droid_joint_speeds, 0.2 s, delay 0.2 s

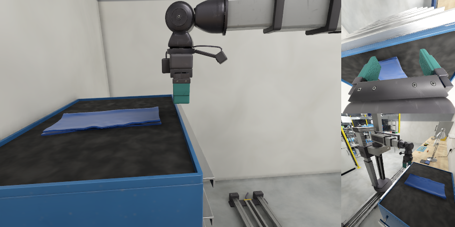R joints 13 79 77 -1 -88 -8, 595 -133 1054, 2 -3 -100, 9 100 -2, 94. Torso joints 766. Base. Camera 651 382 1156, -5 -96 -29, -100 6 -4

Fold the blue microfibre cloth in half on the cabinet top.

[0.01, -0.002, -0.002, 0.00, 0.00, -0.01, 0.00, 0.000, 0.000, 0.000, 0.00]
